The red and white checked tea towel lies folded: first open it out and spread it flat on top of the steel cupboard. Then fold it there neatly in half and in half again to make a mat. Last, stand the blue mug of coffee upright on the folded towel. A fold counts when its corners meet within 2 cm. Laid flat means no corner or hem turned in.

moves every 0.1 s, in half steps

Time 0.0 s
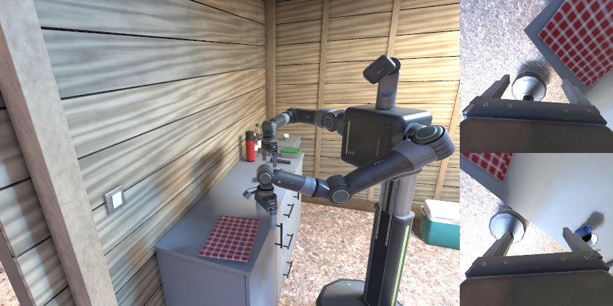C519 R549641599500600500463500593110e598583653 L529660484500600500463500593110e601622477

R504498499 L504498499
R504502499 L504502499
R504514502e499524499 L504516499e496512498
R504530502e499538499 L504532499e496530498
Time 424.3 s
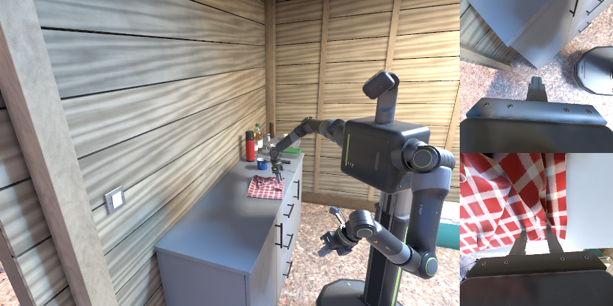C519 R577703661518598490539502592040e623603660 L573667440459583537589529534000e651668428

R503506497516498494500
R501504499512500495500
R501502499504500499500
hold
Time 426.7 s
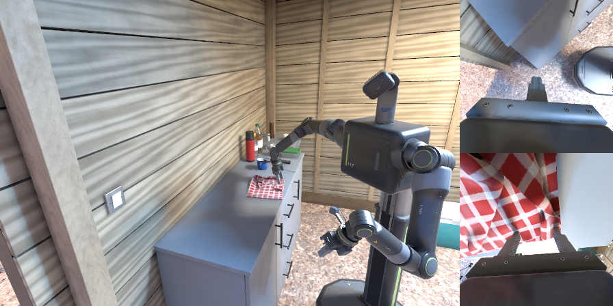C519 R578703664520598495539497592070e624604660 L573667440459583537589529534000e651668428

R512504519496500501500
R513504520496502501500
R511504515
R508504509
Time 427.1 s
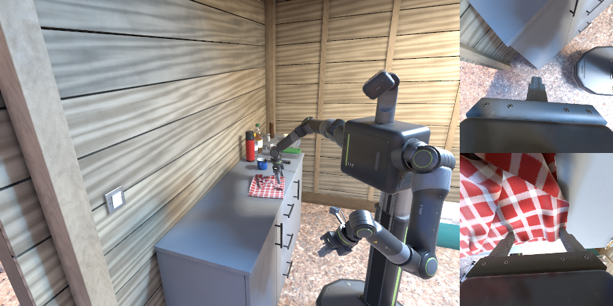C519 R579703667519598492539500592101e624603660 L573667440459583537589529534000e651668428

R506504503499500501500
hold
hold
hold
hold
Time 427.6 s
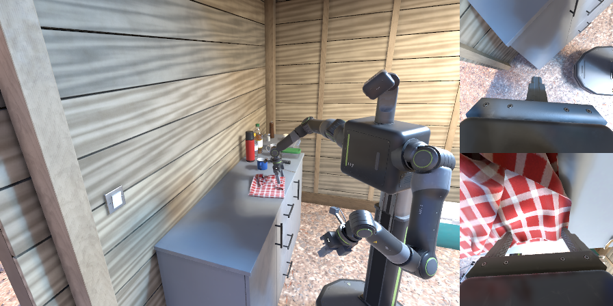C519 R579703668519598492539500592103e624603660 L573667440459583537589529534000e651668428

R503490500
R503474500
R496460504500500503500
R487454506500500506500
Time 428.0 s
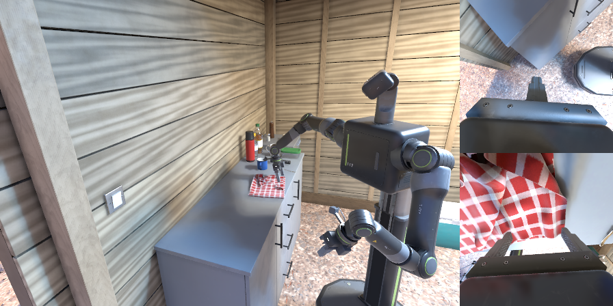C519 R579699669518598492540501592104e622595661 L573667441459583536589529534000e651668428

R468458518498500513500
R450466531498500518500
R439474539500502521500
R436478542500502524500
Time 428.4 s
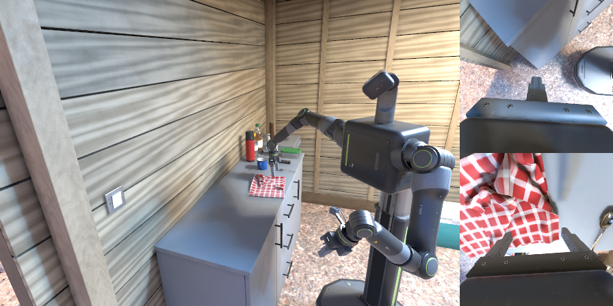C519 R568691675506599491540506592104e617589660 L573667440459583537589529535000e652668427

R437482541499500523500
R440482538499500520500
R449484533499502517500
R459486526501502513500
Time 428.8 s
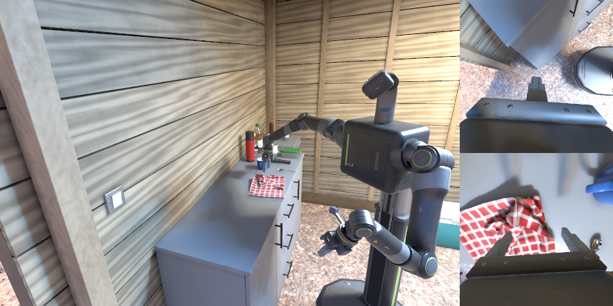C519 R554688684491599489539513591104e616597659 L573667440459583536589529534000e651668427

R478492514
hold
hold
hold
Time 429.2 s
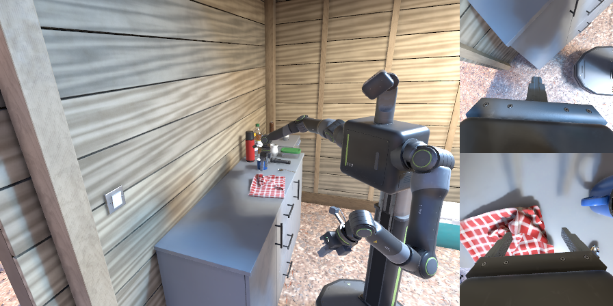C519 R551687686488599490539514591104e615600659 L573667440459583537589529534000e652668427

hold
hold
R497496467501498499460
R493496433503496497460
